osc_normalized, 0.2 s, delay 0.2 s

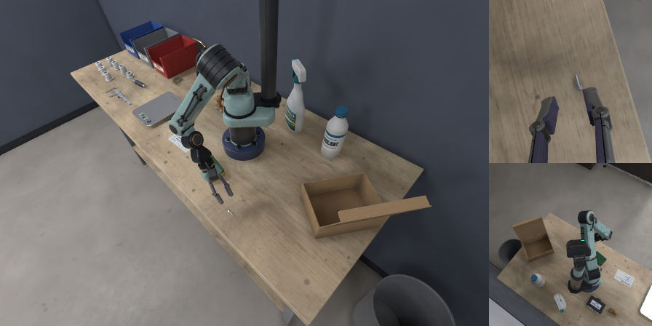R 280 -49 72, 35 34 -87, 69 -72 0, 27. Camera 666 73 701, -63 -8 -77, -3 100 -8

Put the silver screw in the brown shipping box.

[0.000, 0.000, 0.000, 0.000, 0.000, 0.000, 0.41]
